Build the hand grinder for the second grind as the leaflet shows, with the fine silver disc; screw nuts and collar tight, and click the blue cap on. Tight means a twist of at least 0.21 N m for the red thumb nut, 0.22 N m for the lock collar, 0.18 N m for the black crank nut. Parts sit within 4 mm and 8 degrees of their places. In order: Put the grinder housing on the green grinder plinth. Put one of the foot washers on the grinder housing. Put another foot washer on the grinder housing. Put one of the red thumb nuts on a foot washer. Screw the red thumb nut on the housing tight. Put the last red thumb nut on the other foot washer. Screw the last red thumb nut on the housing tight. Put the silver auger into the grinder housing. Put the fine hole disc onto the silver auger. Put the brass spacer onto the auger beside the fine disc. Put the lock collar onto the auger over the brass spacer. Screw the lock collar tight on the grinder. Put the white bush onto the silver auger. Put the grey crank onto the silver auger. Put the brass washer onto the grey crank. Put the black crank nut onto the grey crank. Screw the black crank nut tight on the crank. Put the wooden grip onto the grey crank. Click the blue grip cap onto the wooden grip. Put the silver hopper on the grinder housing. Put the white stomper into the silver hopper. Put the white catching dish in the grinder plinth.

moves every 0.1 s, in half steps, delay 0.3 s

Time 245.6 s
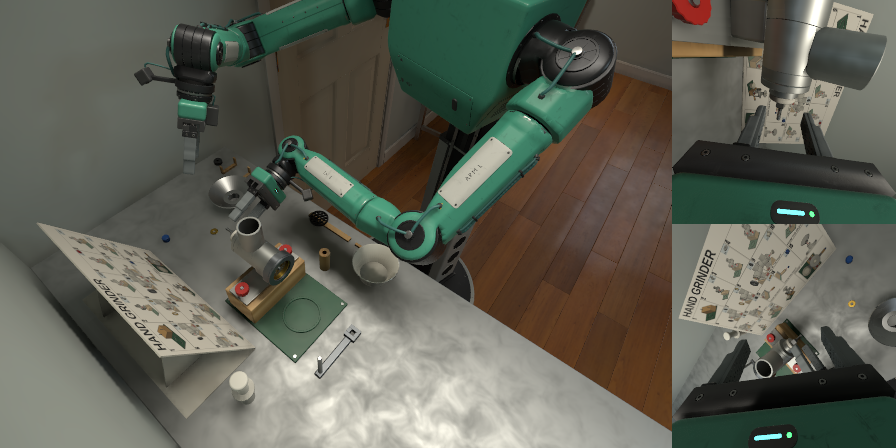C551 R430634393481589458476537590093e442623501 L449672388441535427478406473046e546651362

L592434439535498507500e578502423
L599442431545496508500e594508427
L602448428550494507500e603508432
L604460424550492505500e612506441
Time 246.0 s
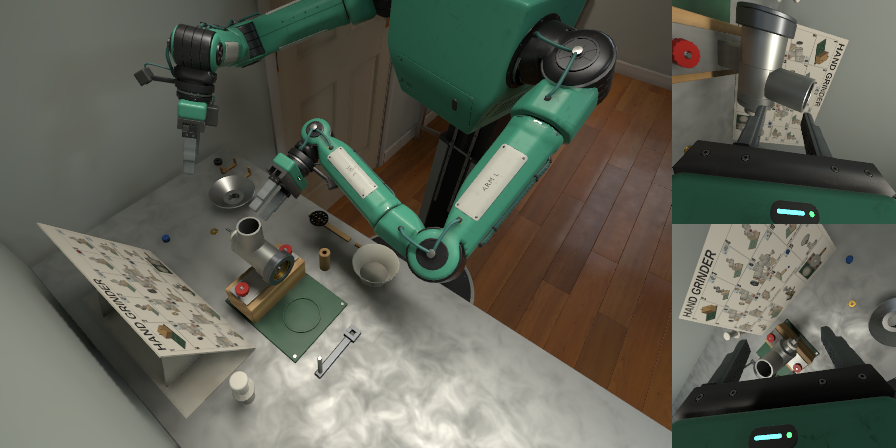C551 R430634393481589458476537590093e442623501 L466657379440544433481411459046e558650347

L602470420550490503500e620504447
L605478418552486501500e629500450
L607484416552486501500
L609490414552484499500
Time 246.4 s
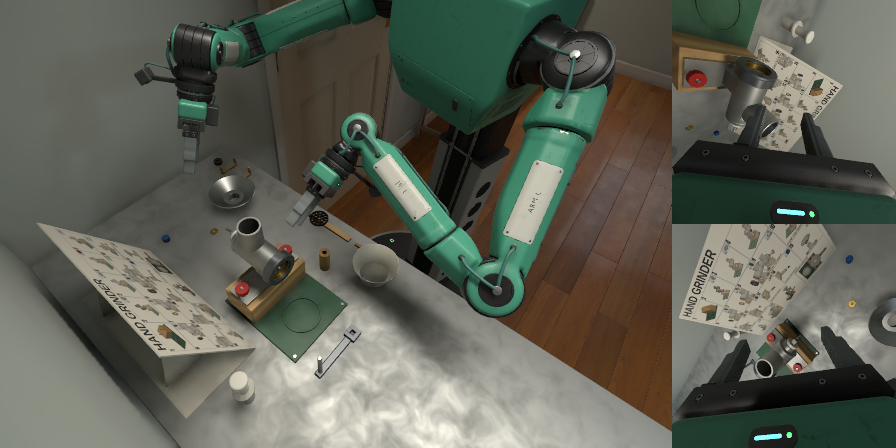C551 R430634393481589458476537590093e442623501 L488648364441563450487431428046e582651333

L613496415553482495500
L610502418549482493500
L606510424547482491500
L602518426541484490500
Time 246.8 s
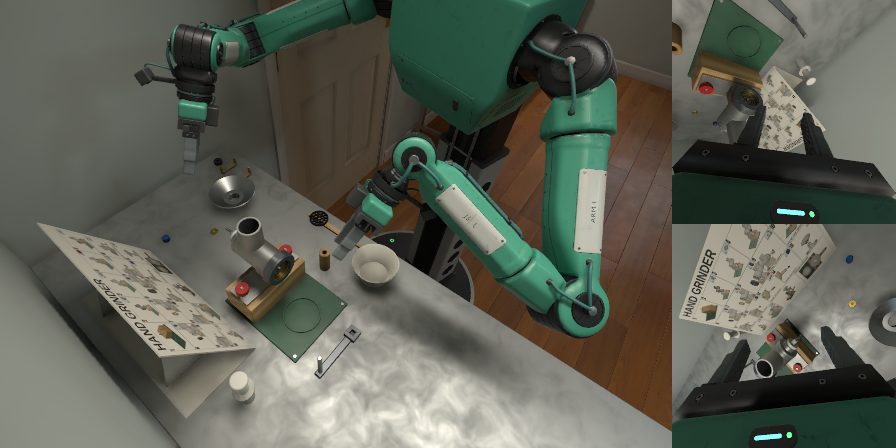C551 R430634393481589459476537590093e442623501 L511646345446580472496465406046e614648326

L596524427533486491500
L578530439519492494500e603452514
L557530455e573468517
L530518479
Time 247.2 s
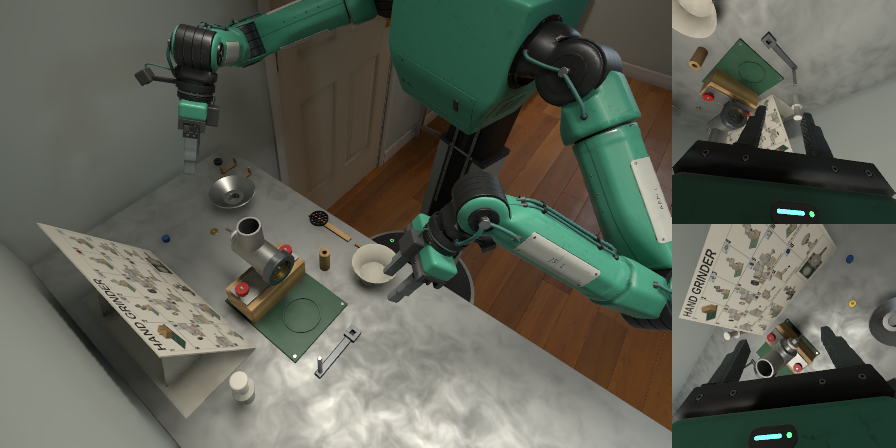C551 R430634392481589459476537590093e442623501 L533650329454588492507495400046e645635325

L509504495
hold
hold
hold
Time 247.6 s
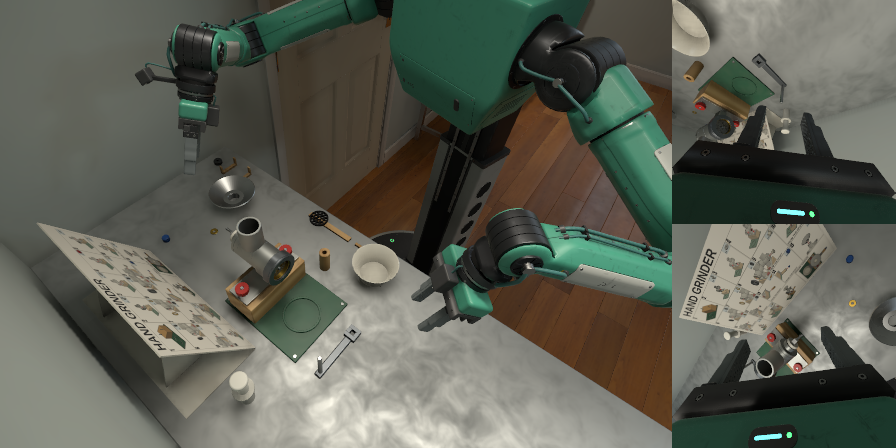C551 R430634392481589459476537590093e442623501 L541654322455589495508498400046e655630327

hold
L504498504
L501500506
hold
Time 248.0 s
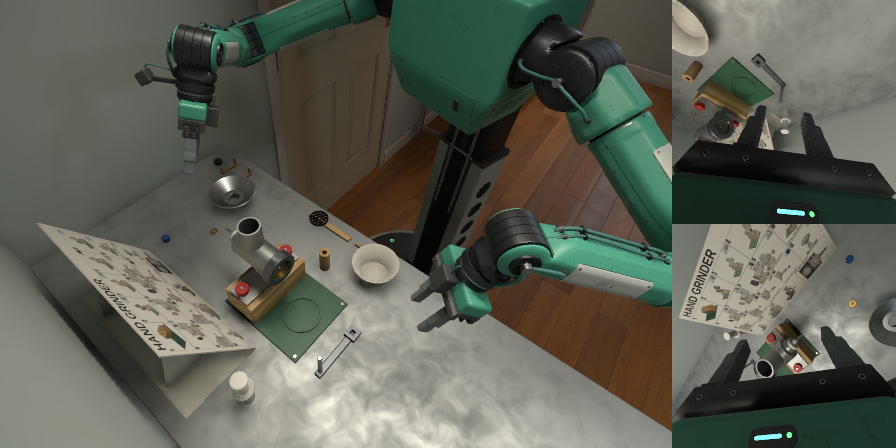C551 R430634392481589459476537590093e442623501 L541654322455589494508497400046e655630327

hold
hold
B500500504
B500500518
